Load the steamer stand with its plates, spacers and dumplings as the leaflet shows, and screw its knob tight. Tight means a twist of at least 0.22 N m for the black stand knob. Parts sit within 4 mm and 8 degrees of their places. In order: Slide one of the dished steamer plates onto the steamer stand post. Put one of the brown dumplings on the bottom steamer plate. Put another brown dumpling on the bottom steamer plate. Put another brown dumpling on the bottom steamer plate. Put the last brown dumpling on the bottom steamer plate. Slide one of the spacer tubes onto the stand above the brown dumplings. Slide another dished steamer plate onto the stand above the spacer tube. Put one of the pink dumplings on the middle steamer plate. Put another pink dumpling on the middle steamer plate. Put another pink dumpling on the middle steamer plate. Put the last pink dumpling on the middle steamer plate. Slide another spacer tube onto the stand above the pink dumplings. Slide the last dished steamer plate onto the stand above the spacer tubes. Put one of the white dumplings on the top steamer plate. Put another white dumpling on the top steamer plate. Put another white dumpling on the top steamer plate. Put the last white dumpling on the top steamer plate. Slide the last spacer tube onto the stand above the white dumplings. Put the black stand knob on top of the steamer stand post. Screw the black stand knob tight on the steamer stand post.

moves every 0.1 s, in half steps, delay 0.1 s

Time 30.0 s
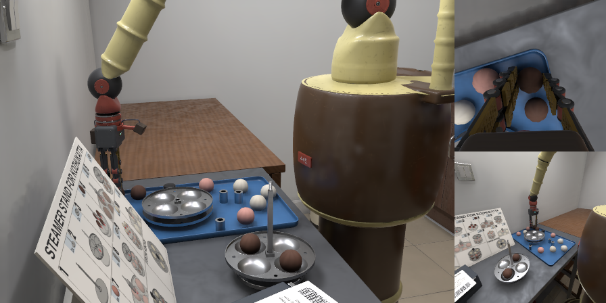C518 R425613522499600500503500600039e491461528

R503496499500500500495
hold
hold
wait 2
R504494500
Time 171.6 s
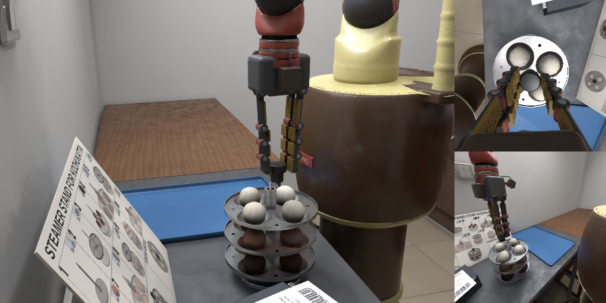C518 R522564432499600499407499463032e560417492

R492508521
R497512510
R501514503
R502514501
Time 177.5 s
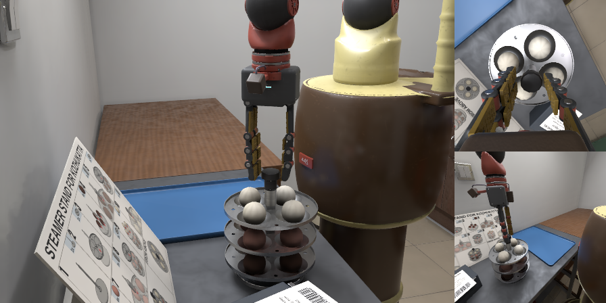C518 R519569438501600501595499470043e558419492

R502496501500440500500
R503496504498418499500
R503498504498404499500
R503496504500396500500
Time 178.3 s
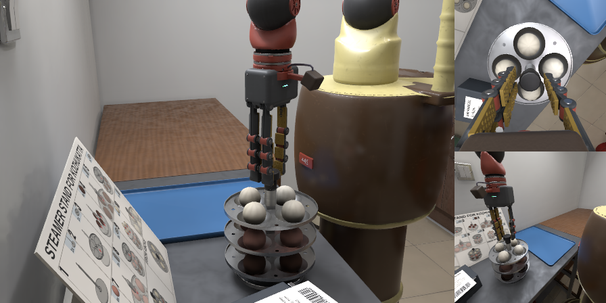C518 R519569437500600502557499582043e558419491

R501496503498394499500
R501496503498394499500
R501496503500394500500
R502498505500394500500
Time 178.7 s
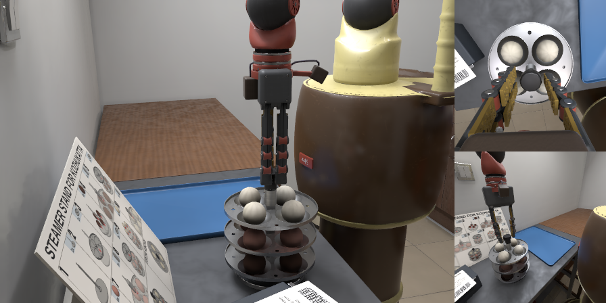C518 R519569437499600501482499598043e558418492

R500496504500396500500
R500496504500396500500
R501496503500394500500
R503498504500394500500
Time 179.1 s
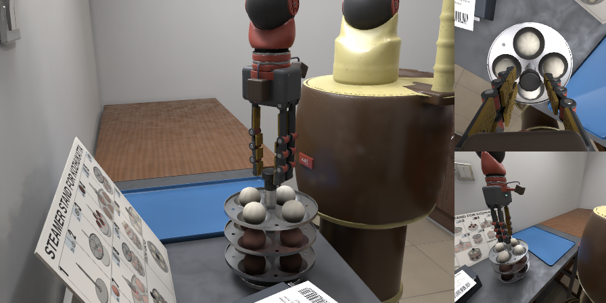C518 R519569437499600500419499558043e558418492

R501498503500394500500
R501498503500394500500
R501496503500394500500
R504496502500394500500
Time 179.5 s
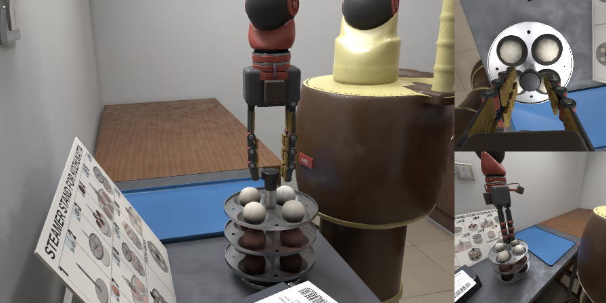C518 R519569437500600500401499484043e557418491

R504496502498394499500
R501498503498394499500
R499496502500394500500
R499496502499394502500
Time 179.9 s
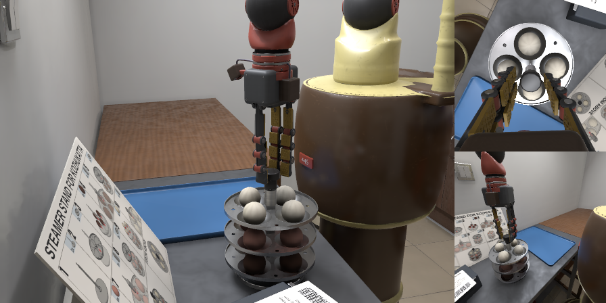C518 R520569437501600499442500419043e557418491

R501496503499394502500
R503496504500394500500
R503496504500398500483
R501496503500412500500
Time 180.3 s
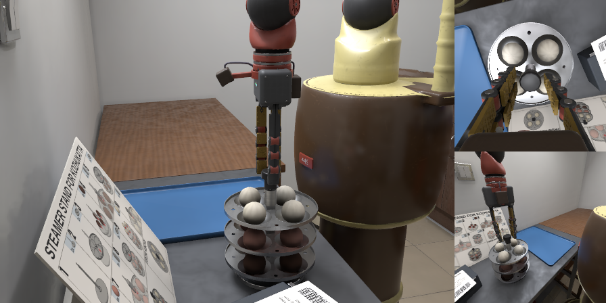C518 R520569437501600500516500401043e558418491

R501498503500430500500
R501496503500458500500
R501496503498488499500
R501496503498524499500
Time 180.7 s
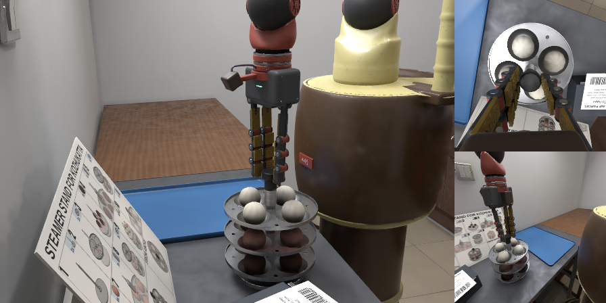C518 R520569437501600500555500417033e558418491

R501496503500554500500
R501496503500582500500
R501496503500600500500
R501496503500606500490
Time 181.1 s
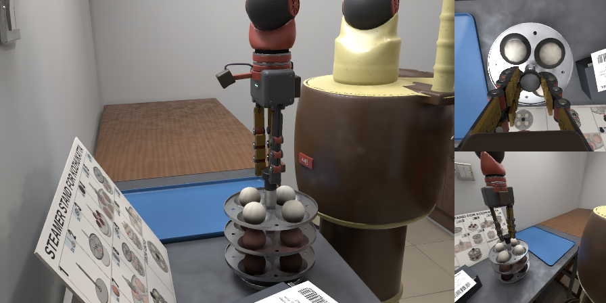C518 R520569437501600499513499401032e557418491

R503496504500606500500
R503496504500608500500
R503496504500608500500
R503496504500608500500
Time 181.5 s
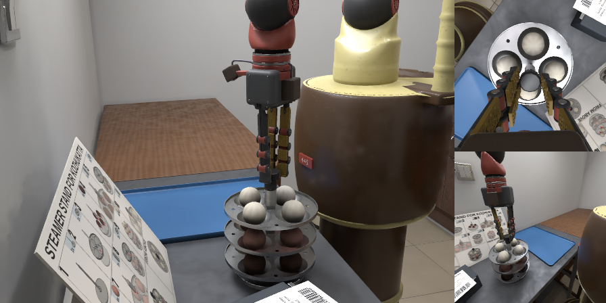C518 R520569437500600499439499421032e557418491

R503496504500608500500
R503496504500608500500
R503496504500606500500
R503496504500606500500
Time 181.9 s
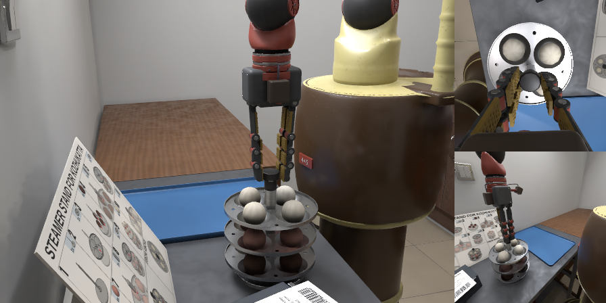C518 R519569437499600499401499488032e557418491

R503496504500608500500
R503496504500608500500
R503496504500608500500
R503496504500608500500
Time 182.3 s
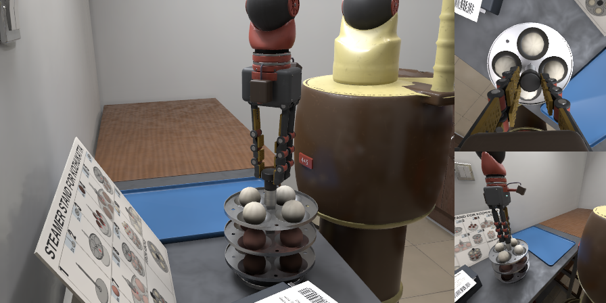C518 R519569437499600500421499562032e557418491

R503496504500608500500
R503496504500606500500
R503496504500606500500
R501496503500608500500
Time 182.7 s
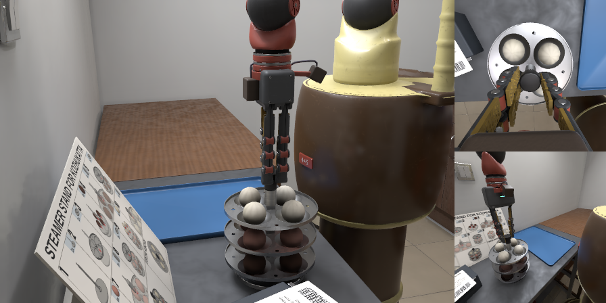C518 R519569437499600501488499599032e557418491

R501496503500608500500
R501496503500608500500
R502496501500608500500
R502494501500608500500
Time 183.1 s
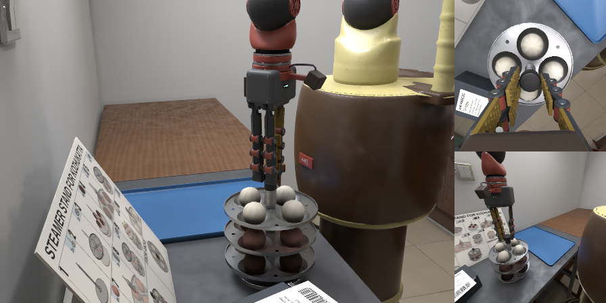C518 R519569437500600501563499578032e557418491

R502494501500606500500
R502494501500606500500
R501494503500604500500
R501494503500592500500
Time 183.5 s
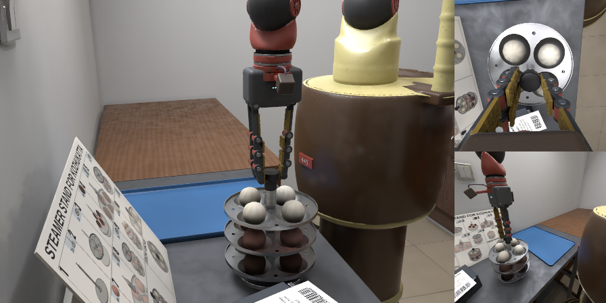C518 R519569438500600501599499511032e557418490

R501494503500572500514
R501494503500542500511
R501494503500516500500
hold
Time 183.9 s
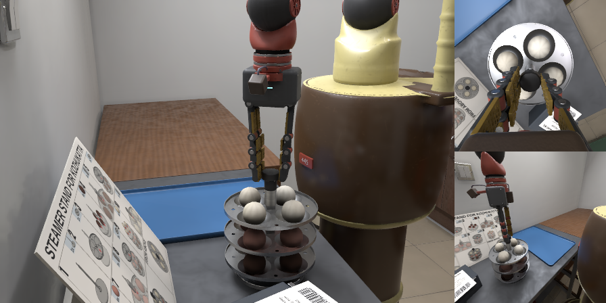C518 R520569438501600501594499467032e557418490

hold
hold
hold
hold
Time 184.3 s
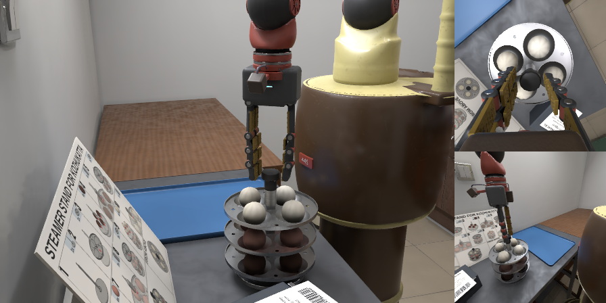C518 R519569438501600501594499467043e557418491

hold
R502498501500490500500
R502498501500478500500
R503498504500460500500
R502498505498440499500
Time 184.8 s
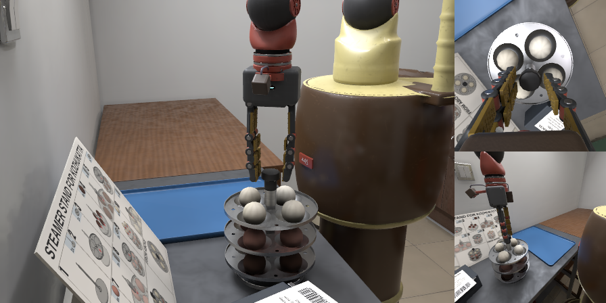C518 R519569437501600501597499478043e557418490

R502496505498418499500
R501496503500404500500
R501496503500396500500
R501496503500394500500
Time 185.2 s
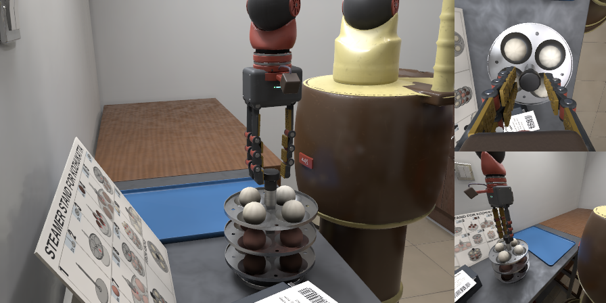C518 R519569438500600501592499539043e557418490

R501496503500394500500
R503496504500394500500
R503496504500394500500
R501496503500396500500
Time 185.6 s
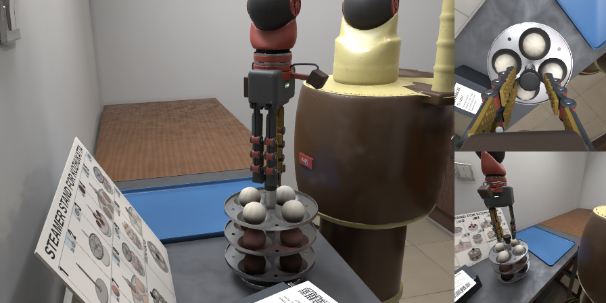C518 R519569437500600501538499593043e557418490

R501496503500396500500
R501498503500394500500
R501498503500394500500
R501496503500394500500
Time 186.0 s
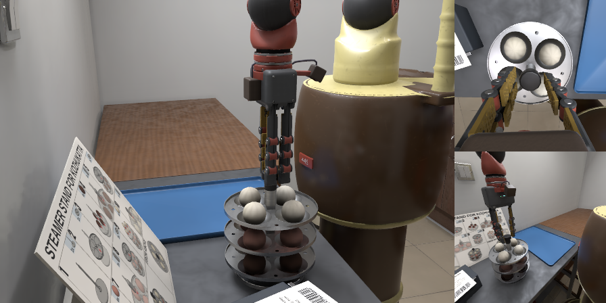C518 R519569437499600501462499593043e557417490

R501496503500394500500
R501496503500394500500
R501498503500396500500
R501498503500396500500
